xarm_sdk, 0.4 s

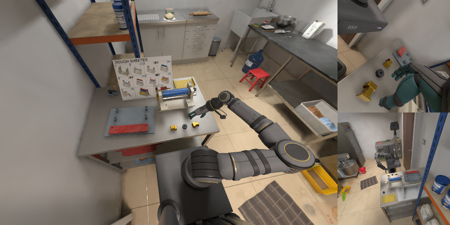R 358 -102 96, 16 4 -99, 6 100 5, 57, tips 13 5 105, 18 74 106, 4 74 105. Base. Head -11 55. Camera 10 144 704, 56 -11 -82, -19 -98 0
arm.set_servo_cartesian([358.2, -101.7, 95.6, 177.0, 8.9, 175.9])
arm.set_gripper_position(597)
arm.move_thumb(12.7, 4.7, 104.5)
arm.move_index(18.0, 74.0, 105.6)
arm.move_middle(3.9, 73.7, 104.8)
base.move(0.0, 0.0, 0.0)
head.move(-10.9, 55.0)

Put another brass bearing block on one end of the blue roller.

arm.set_servo_cartesian([338.1, -110.6, 85.6, 179.8, 5.2, 185.2])
arm.set_gripper_position(594)
arm.move_thumb(12.9, 4.7, 104.5)
arm.move_index(18.2, 73.6, 105.6)
arm.move_middle(3.9, 73.5, 104.8)
base.move(0.1, 0.1, 0.0)
